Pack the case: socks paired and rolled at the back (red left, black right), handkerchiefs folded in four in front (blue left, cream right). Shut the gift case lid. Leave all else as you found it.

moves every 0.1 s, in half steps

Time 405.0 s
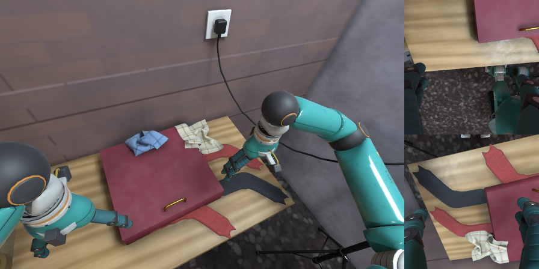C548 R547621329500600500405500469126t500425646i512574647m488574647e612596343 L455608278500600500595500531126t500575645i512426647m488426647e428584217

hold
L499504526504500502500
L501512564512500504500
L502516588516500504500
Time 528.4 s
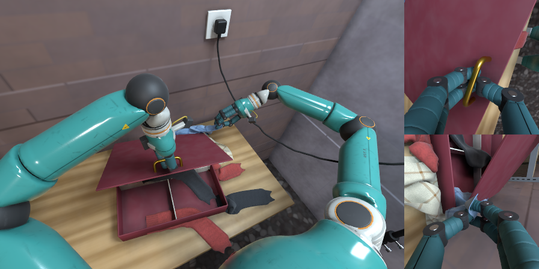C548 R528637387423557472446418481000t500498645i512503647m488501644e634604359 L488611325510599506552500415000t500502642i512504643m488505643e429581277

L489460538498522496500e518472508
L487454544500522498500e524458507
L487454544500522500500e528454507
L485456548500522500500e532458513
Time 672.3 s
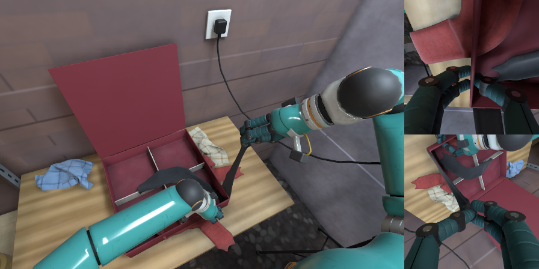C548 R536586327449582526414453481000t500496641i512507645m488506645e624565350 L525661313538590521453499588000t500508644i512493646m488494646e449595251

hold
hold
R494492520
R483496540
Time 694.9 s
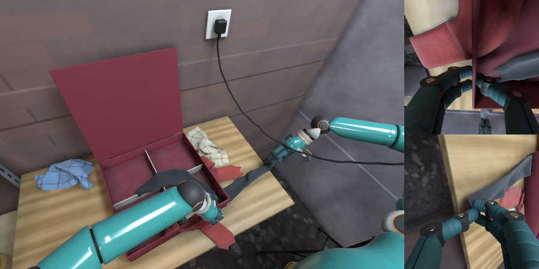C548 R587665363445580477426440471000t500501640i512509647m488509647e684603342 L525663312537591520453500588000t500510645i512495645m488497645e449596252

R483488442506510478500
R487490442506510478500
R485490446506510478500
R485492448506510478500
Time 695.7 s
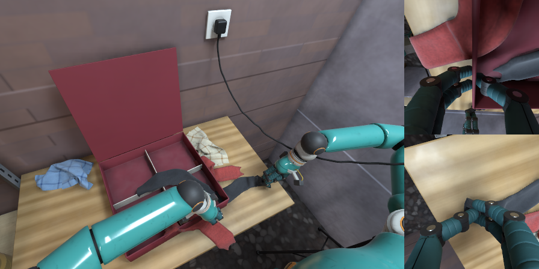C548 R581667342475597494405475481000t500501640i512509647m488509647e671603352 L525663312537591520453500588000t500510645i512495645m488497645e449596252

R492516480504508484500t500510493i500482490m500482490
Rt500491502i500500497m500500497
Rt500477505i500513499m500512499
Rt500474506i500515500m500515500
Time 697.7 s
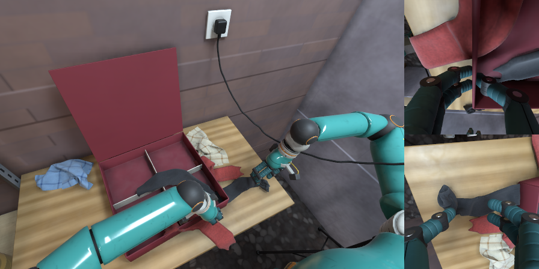C548 R569651339481598492410479462046t500468646i512531647m488531646e653601359 L525663312537591520453500588000t500510645i512495645m488497645e449596251

R463512531504504490500t500501500i500499500
R455514539506504488500
R455512539506504488500
R457514539504504490500m500499500
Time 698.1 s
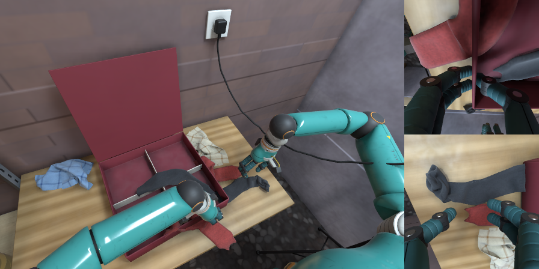C548 R559654348490599496407489464045t500469646i512530647m488531646e640602362 L525663312537591520453500588000t500510645i512495645m488497645e449597251

R457516539504504490500
R465526533504506492500
R473536527504506496500
R481544524502504498500
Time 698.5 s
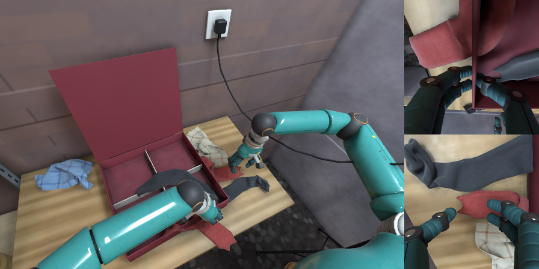C548 R552661355495600498405495468044t500469646i512530647m488530646e630604362 L525663312537591520453500588000t500510645i512495645m488497645e449597251

R484542522500504498500
R488524514
R496508504
R500500500502500500500
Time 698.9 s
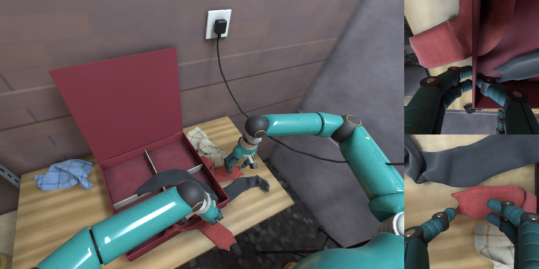C548 R550665357496600498405495469044t500469646i512530647m488530646e627608362 L525663312537591520453500588000t500510645i512495645m488497645e449597251

hold
R500502500
R502512500
R502522502
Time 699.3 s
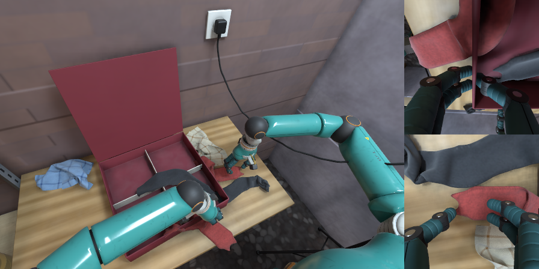C548 R550667357496600499405496469044t500469646i512530647m488530646e627608362 L525663312537591520453500588000t500510645i512495645m488497645e449597251

R502526502
R500524500
R500514498
hold
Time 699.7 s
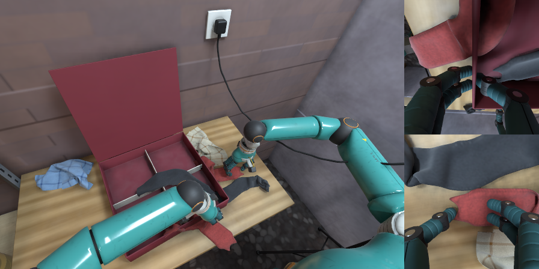C548 R551671357496600499405496469044t500469646i512530647m488530646e628611363 L525663312537591520453500588000t500510645i512495645m488497645e449597251

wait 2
R500504500t500503500i500498500m500498500
R498506500t500511497i500491498m500492498
Rt500522493i500483496m500484496
R496504498t500525491i500481495m500481495
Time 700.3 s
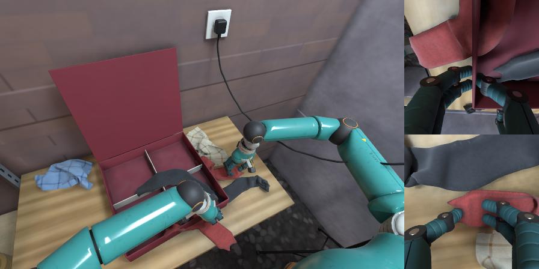C548 R550671357496600499405496469019t500484641i512519644m488520644e627611362 L525663312537591520453500588000t500510645i512495645m488497645e449597251

R496502498t500528487i500476492m500476492
R496500498t500521490i500480493m500480493
R496500498t500514495i500485495m500485495
R496498498t500514494i500485494m500485495
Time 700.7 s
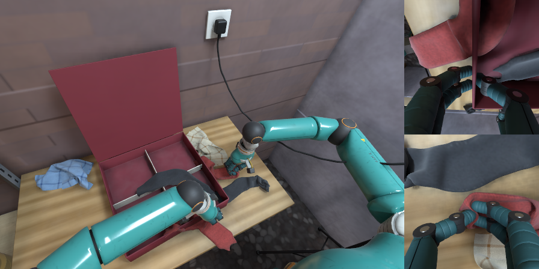C548 R549672357496600499405496469000t500497638i512508643m488508642e627611362 L525663312537591520453500588000t500510645i512495645m488497645e449597251

Rt500515493i500484494m500484494
R498500500t500516491i500483492m500483492
Rt500517490i500482491m500482491
Rt500518490i500481491m500481491
hold
Rt500518489
Rt500519488i500480490m500480490
hold
hold
Rt500520487i500480489m500480489
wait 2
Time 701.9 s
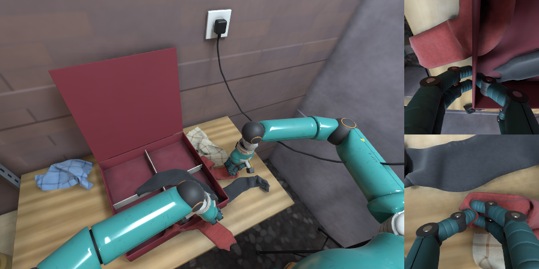C548 R549671357496600499405496469000t500498640i512507644m488507644e626611362 L525663312537591520453500588000t500510645i512495645m488497645e449597251

R502492502 L500496500
R506482504 L500492500
R508476504 L500490500
R510478504 L500490500
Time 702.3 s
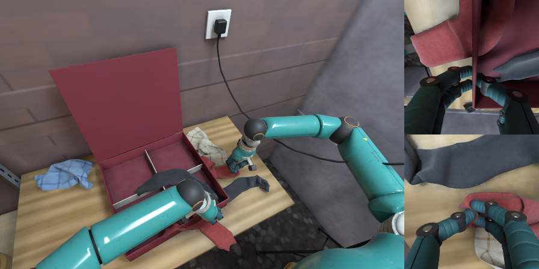C548 R550668357496600499405495469000t500498640i512507644m488507644e627610362 L525662312537591520453500588000t500510645i512495645m488497645e449597251

R520484510498498508500
R532490519496498514500
R538494519494498518500 Li500524485m500526483
R538494517494496518500
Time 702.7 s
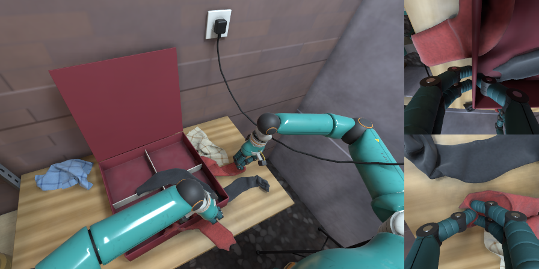C548 R557665361485599495407484468000t500498640i512507644m488507644e638609362 L525661312537591520453500588000t500510645i512495645m488497645e449596251

R538494517496496518500
R534496515496498518500
R522498508e540494491
R506498502498500504500
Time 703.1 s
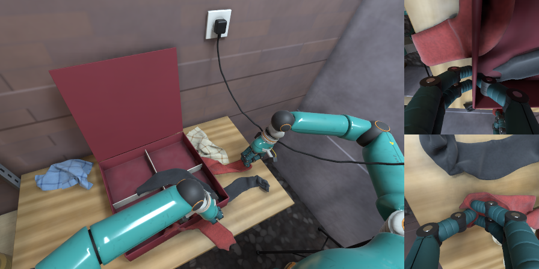C548 R562665363476597493409475467000t500498640i512507644m488507644e651609360 L525661312537591520453500588000t500511645i512495645m488497645e449596251

hold
hold
hold
R514500508
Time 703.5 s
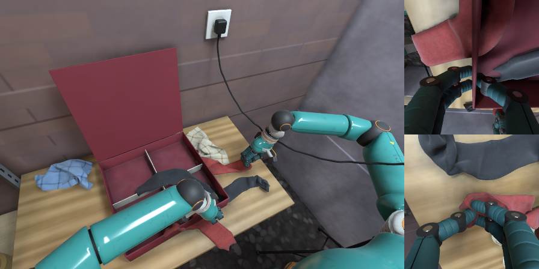C548 R562664363475597492409474467000t500498640i512507644m488507644e651609360 L525661312537591520453500588000t500510645i512495645m488497645e449596251

R526498515
R532498517
R530500515
R518502508
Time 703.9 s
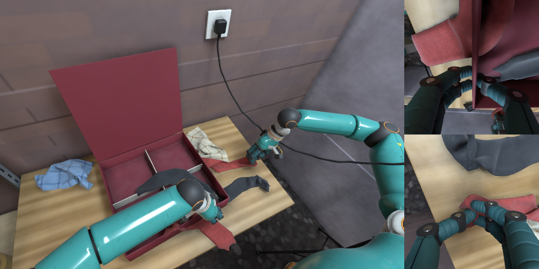C548 R568664366475597492409474467000t500498640i512507644m488507644e656608358 L525661312537591520453500588000t500511645i512495645m488497645e449596251

R506500502
hold
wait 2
R512502508
R524502515
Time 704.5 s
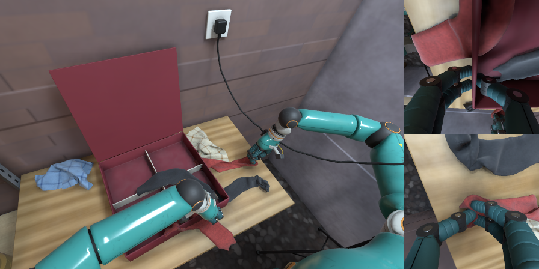C548 R570664367475597492409474467000t500498640i512507644m488507644e658608358 L525661312537591520453500588000t500510645i512495645m488497645e449596251

R528502517
R524502515
R516502510
hold
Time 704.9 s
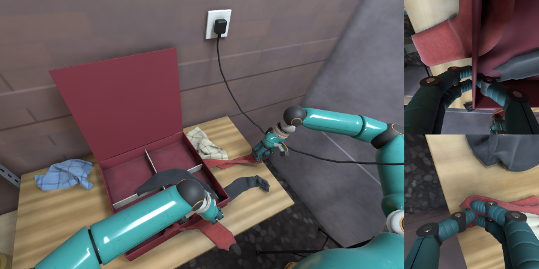C548 R575665370475597492409474467000t500498640i512507644m488507644e662608356 L525661312537591520453500588000t500511645i512495645m488497645e449596251

hold
hold
R496510498 L500506500
R492518496t500519488 L500516498
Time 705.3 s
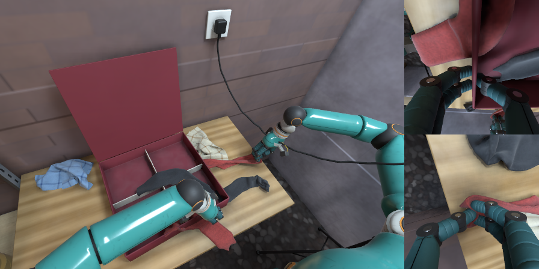C548 R574666370475597492409474467000t500498640i512507644m488507644e661608357 L525662312537591520453500588000t500510645i512495645m488497645e449596251

R494516496t500512493i500487493m500486493 L500520498
R500508500t500497501i500499499m500499499 L500518500t500477488i500518490m500520488
Rt500478505i500516502m500516502 Lt500492497i500507497m500507497
R500494500t500484506i500509502m500509502 Lt500501500i500499500m500499500
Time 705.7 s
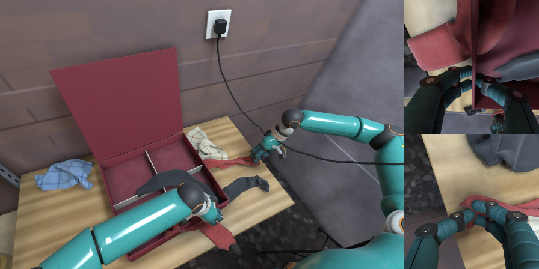C548 R574668370475597492409474467001t500492642i512510645m488510645e661609357 L526665312537591520453500588000t500511645i512495645m488496646e449598252

R494476494t500480504i500516502m500516502 L498506500t500502500i500498500m500498500
R490456490t500494502i500506501m500506501 Lt500500499i500501500m500501500
R488446488t500489500i500512500m500512500 Lt500501500i500500499m500500499
R490448488t500492500i500509500m500509500e492474502 Lt500506500i500493500m500492500
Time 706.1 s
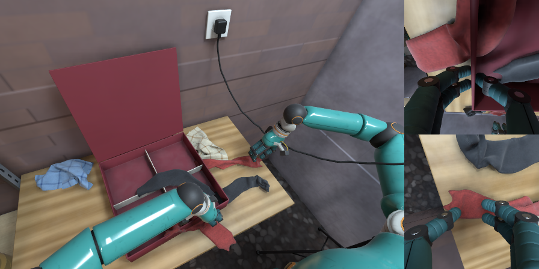C548 R573661369475597493409474467030t500476646i512522647m488523647e660607357 L525665312537591520453500588002t500513645i512493646m488494646e449598252

R494468492 Lt500512500i500486500m500484500
R498488496 Lt500509500i500487501
Lt500503500i500493501m500492501
hold
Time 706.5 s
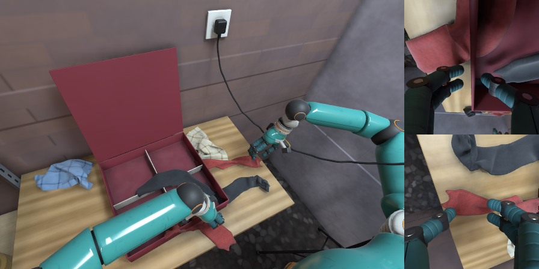C548 R572655367475597492409474467045t500468646i512530647m488531647e659604357 L525666312537591520453500588025t500522645i512480646m488480646e449598252

R494500498500498500500t500499500i500501500 Lt500499500
R470488483502496496500 L494498498500498498500
R445476467504492492500m500501500 L486496496502496496500i500499500
R429474456504490490500 L482494492502496496500
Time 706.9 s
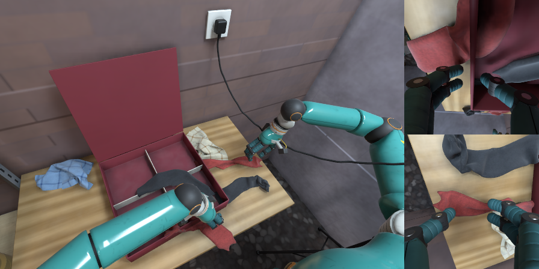C548 R565653363478597493410477464046t500468646i512531647m488531647e652604359 L524665312538590521451500587025t500522645i512480646m488480647e448598249

R427476456504492490500i500501500 L482494492502496496500t500501500m500499500
R429476458506492490500e406480510 L484494494502496496500
R431478458506492490500 L486494494502496496500t500499500m500501500
R441494445504492490500 L486496492t500499500m500501500
